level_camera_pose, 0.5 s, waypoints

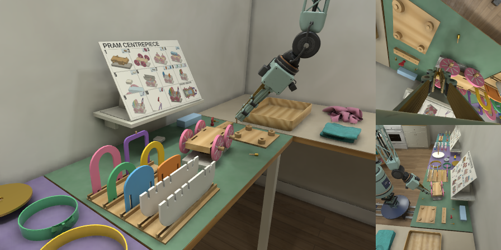R 220 305 974, -52 81 27, -27 14 -95, 10. Base. Camera 462, 0 34 94, 100 0 0
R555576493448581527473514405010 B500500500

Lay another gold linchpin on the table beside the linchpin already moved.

R550583483455586523454500411005
